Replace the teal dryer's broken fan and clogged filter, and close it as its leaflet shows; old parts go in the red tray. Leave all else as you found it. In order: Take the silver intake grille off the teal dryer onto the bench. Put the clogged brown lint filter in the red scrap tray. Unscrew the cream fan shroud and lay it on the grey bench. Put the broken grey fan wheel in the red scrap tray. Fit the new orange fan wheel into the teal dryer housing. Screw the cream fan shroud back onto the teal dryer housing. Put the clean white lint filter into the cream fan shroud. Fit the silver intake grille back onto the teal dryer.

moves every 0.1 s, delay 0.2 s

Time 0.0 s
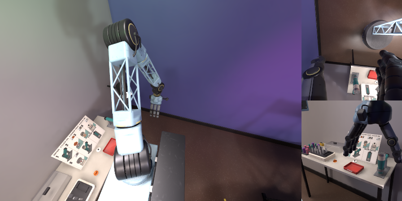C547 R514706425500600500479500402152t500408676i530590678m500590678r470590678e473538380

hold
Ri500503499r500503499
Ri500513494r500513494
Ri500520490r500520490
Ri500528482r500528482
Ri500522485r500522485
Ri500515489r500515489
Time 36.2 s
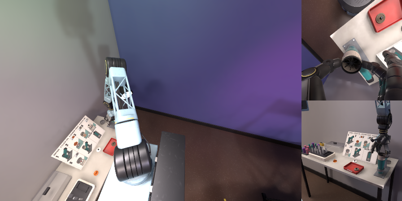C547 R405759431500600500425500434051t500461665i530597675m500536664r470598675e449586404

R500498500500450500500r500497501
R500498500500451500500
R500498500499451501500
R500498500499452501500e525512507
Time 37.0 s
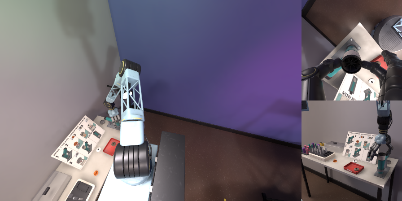C547 R405759431500600501552500415051t500461665i530595676m500536664r470595676e468595411

R501496500500474500500e535528505
R499493499m500477491
R498489499500499501500
R499487499
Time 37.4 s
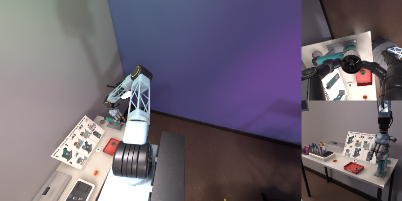C547 R405758431501600500585500448051t500461665i530595676m500535664r470595676e486608414

R501484500
R500484499
R500489499
R500495499
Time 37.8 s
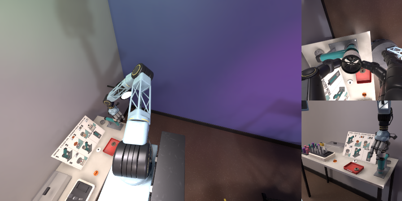C547 R405752431500600500586500448051t500461665i530595676m500535664r470595676e488604413

hold
hold
R500498499500502500500
R500488496500513500500e501490498
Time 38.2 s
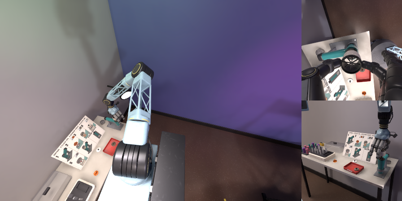C547 R405750431500600500585500448051t500461665i530595676m500535664r470595676e488602413

R499479490500525500500
R499484480500533500500t500517494m500477492e480465492
R499498472500536499500e458458489
R499507469499537499500e442458485
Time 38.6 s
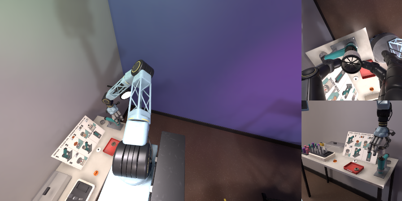C547 R405745428499600500571501430051t500461665i530595676m500535664r470595676e488598412

R499509471499535500500e448469486
R500510472500533500500e460482489
R501512473500533500500e468492492
R500514475500533499500e469496493
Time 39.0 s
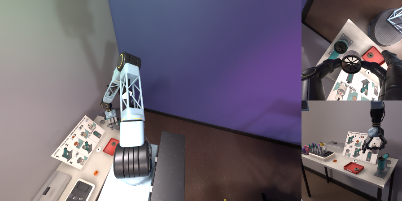C547 R405748417499600500529500404051t500461665i530595676m500535664r470595676e470582407

R499515476499532499500e467498492
R499519479499533500500e465502492
R500525486500535500500e463509493
R501530492500537500500e465516495
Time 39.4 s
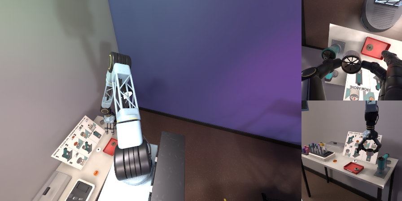C547 R405754406500600500483500401051t500461665i530595676m500535664r470595676e456579404

R500533496500538500500e464521495
R500536498500540500500e463524494
R500537499500541500500
R500538499500543500500
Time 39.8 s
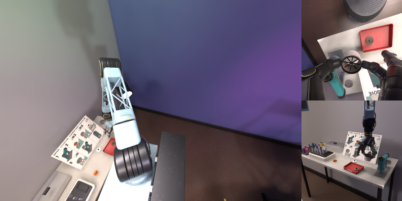C547 R405766403499600500436500423051t500461665i530595676m500535664r470595676e442585401

R500539500500544500500t500516494m500480494r500499500
R500541500501546500500t500514495m500483495
R500541500501543499500t500512495m500485496
R499534500501531500500t500511496m500485496
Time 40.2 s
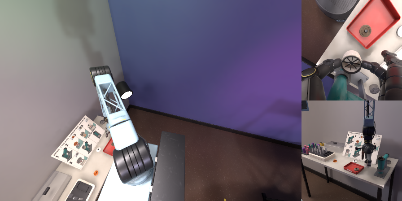C547 R405782403500600499403500475051t500461665i530595676m500536664r470594676e427597398

R500526500500517500500m500486496
R502519500500507500500
R501514500t500508497m500490498
R500508500t500502500m500497500
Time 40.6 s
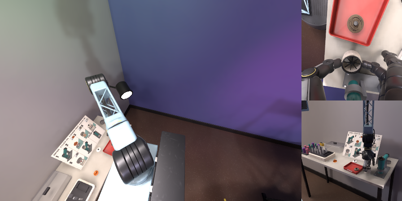C547 R405795403500600500401500513052t500462665i530595676m500536665r470594676e417610395

R499503500t500499501m500500501
Rt500499502m500501502
Rt500499503m500501503
Rt500499503m500501503
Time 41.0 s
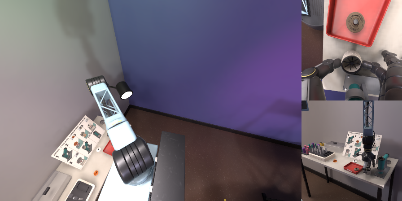C547 R405798404500600500401500514054t500460665i530595676m500537665r470594676e416613395

Rt500496506i500502499m500503507r500502499
Rt500495509i500514493m500504510r500513494
Rt500495507i500517491m500506509r500520489
Ri500517490m500504505
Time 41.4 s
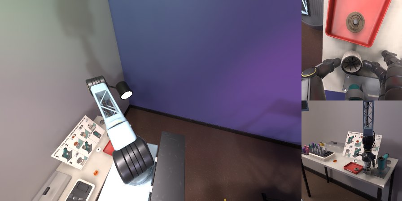C547 R405798403500600500401500514061t500457670i530595676m500541671r470595676e416614395

Ri500516489r500516489
Ri500514490r500512491
Rt500499499i500510492m500501500r500509493
R500495500t500499500r500506495
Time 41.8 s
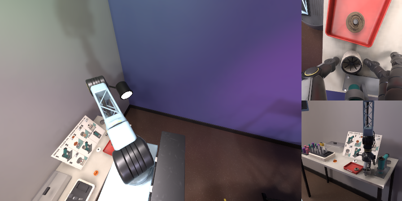C547 R405798403500600500401500514071t500452676i530617664m500546678r470616664e416614395

R500482500t500499500i500502498
R501466500500498500500t500502496m500497496
R501453501500493500500t500506491m500494491
R501448504500489500500t500509486m500491486r500501499
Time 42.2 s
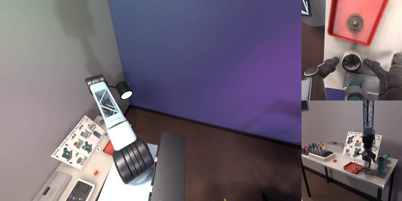C547 R405794403500600500401500514072t500451676i530621660m500546678r470624658e416611395

R500447509500485500500t500511485m500490486e544454513
R500449514499483500500t500510489m500490491e559460519
R501451522499482500500m500490496e567468521
R501455527499483500500t500504497m500491498e567476519
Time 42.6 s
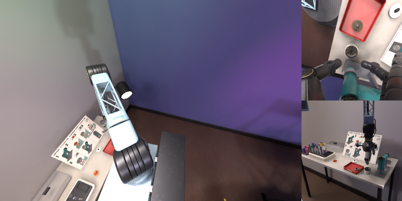C547 R405773406500600501400500497049t500462662i530622660m500534663r470624657e424592396

R500459533500483500500t500503500m500494499e565484517
R500462539500483500500t500503501m500494499
R500467544499482500500t500505502
R501476541499484500500t500506501
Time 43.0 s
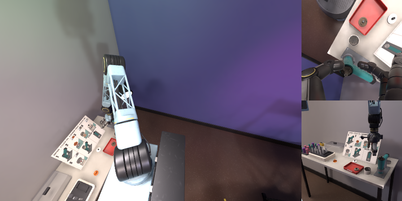C547 R404755417500600501404500472033t500469656i530622660m500525660r470625657e448581402

R501496527499490500500
R500511513500496500500t500501500
R499514504t500501499i500502498m500496499r500498502
R499507503t500501500i500503497m500500501r500500501
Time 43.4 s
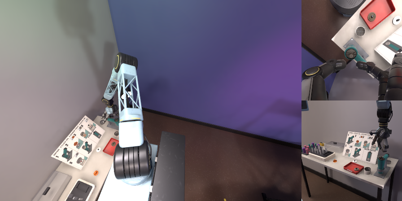C547 R404749430500600499411500455025t500474658i530622660m500522660r470625657e464582406

R501503500m500499500
Rt500502500i500505496m500502501
hold
Rt500501500
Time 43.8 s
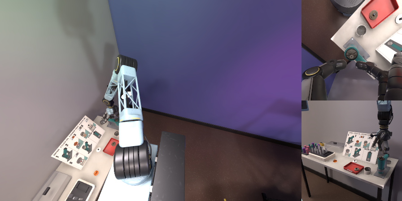C547 R405752431500600500411500455023t500474658i530621660m500521660r470625657e464586408

R500500500i500501499
R500507500
R499516499
R499522499e494517504
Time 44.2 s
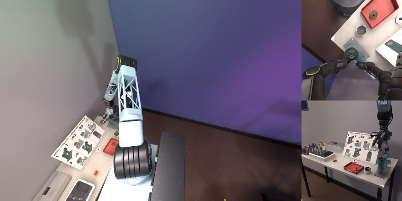C547 R405752431500600500411500455023t500475658i530625656m500522660r470624657e464586408

R499521499e495517504
R500518499
R500514499t500501500m500499500
R500509500t500504500m500496500
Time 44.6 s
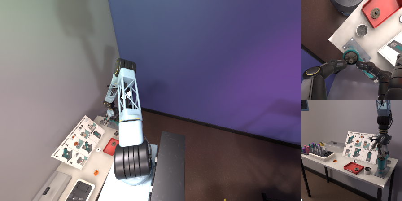C547 R404760430500600500411500455023t500475658i530625657m500522660r470624657e462592409

R500505500t500505500m500495500
Rm500495500
Rt500504500m500495500
R500500500t500498500m500495500
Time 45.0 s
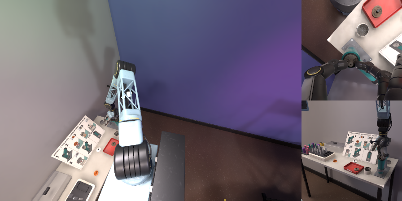C547 R404764430500600500411500455016t500479658i530625657m500518660r470624657e460595410

Rm500495500
Rm500495500
Rt500504498i500498502m500495497r500499501
Rt500510496i500494505m500488493r500495504
Rt500514493i500493506m500482487r500493506
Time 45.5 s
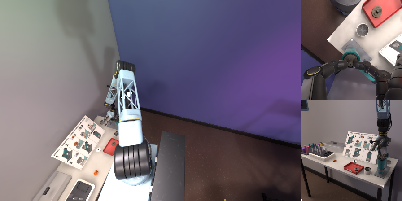C547 R404764430500600500411500455012t500478658i530625657m500513660r470624657e460595410

Ri500493506m500481488r500493506
Rt500513494i500492506m500480488r500492506
Ri500492506r500492506
Ri500492506r500492506
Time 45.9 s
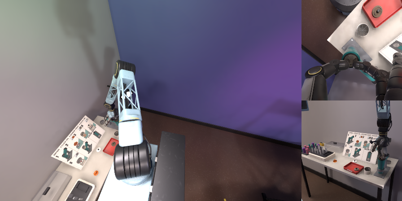C547 R404764430500600500411500455007t500481657i530618663m500512659r470618663e460595410

R500498500i500492505r500492505
R500497500i500492505m500479487r500492505
R500495500i500495503r500495503
R500494500i500495503r500494503
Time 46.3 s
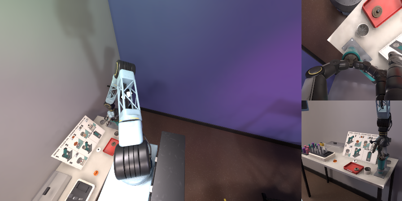C547 R404763430500600500411500455007t500482657i530608670m500512660r470608670e460595409

R500493500t500514493i500495502m500478486
R500491500
R501489499i500497501m500477485r500496502
R501489499i500495502r500496502
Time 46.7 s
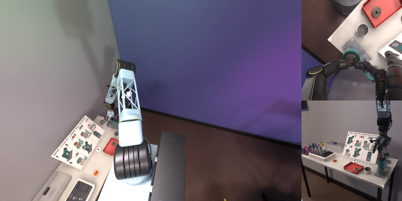C547 R404761431500600500411500455006t500482658i530601674m500511660r470601674e461594409

R500488500
R500488500
Rt500515491i500498501r500497501
hold
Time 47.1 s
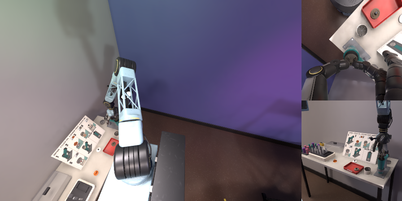C547 R405757431500600500411500455006t500482659i530596675m500511661r470597675e462590408

hold
hold
R499487494500498500500
R499477486500496500500e505480494
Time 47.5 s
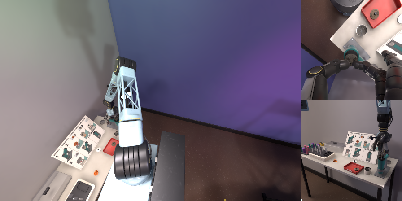C547 R405756430500600500411500455006t500482659i530595676m500511661r470595676e462588408

R498486470500493500500
R499507455500492500500
R497521447500491500500
R496524446500490499500e456501489
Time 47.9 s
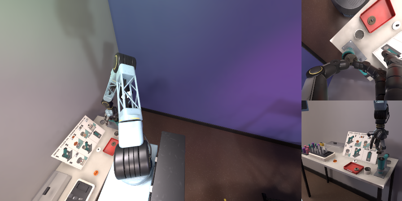C547 R404751423499600500414500449006t500482659i530595676m500511661r470594676e462582406

R498524447499490499500e452504487
R499523450499491500500e447504483
R498521455500492500500e445504479
R497519458500493500500e455507482
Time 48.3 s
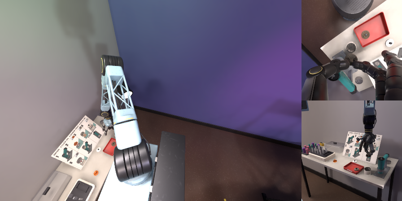C547 R403760401500600500421500438006t500482659i530595676m500511661r470595676e445582401

R498518460500493499500e478516495
R500520457500492500500e501526510
R499522452500491500500e510535516
R497524449500491500500e507540515
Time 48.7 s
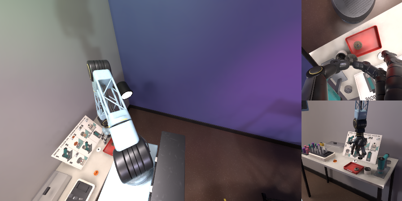C547 R403768385500600500428500430006t500482659i530595676m500511661r470595676e428585396

R496525452500492500500e500541510
R497526467500494501500e496537506
R499525483500496501500e498531505
R500517494
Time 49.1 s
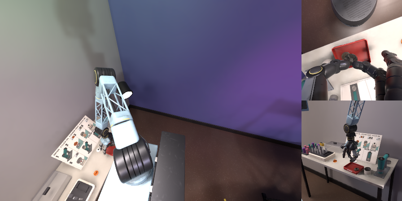C547 R402778365501600500437500422006t500482659i530595676m500511661r470595676e430600401

R500509497
hold
hold
hold
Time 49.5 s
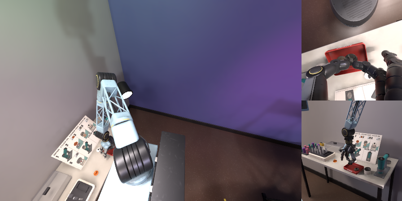C547 R401785362500600500439500421006t500482659i530595676m500511661r470595676e429610402

R502513498
R502525496
R502531496
R500528499
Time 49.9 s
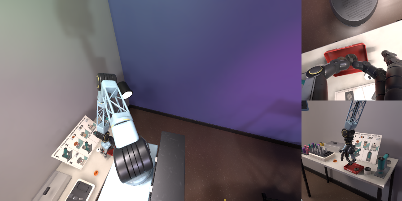C547 R402788362500600500439500421006t500482659i530595676m500511661r470595676e429611402

R501522499
R500515499t500511493m500483490
R500508500t500504498m500494497
R500504500t500499500m500500501
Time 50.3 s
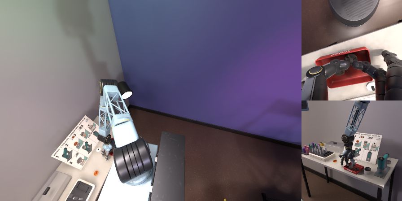C547 R402798361500600500439500421006t500482659i530595676m500511661r470595676e429623403

Rm500501500
Rt500498500
Rm500502499
Rt500496500m500504500
Rt500492500i500510495m500509500r500510495
Rt500490501i500517491m500511500r500517491
